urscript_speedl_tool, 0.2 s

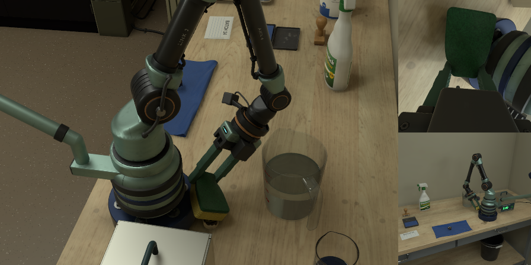R -43 768 676, -61 77 -17, -72 -63 -27, 39. Camera 825, -5 69 73, 100 7 0

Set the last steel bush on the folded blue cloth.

speedl(in_tool([-0.002, 0.002, 0.004, -0.07, 0.00, -0.02]), a=5)
rq_move(138)
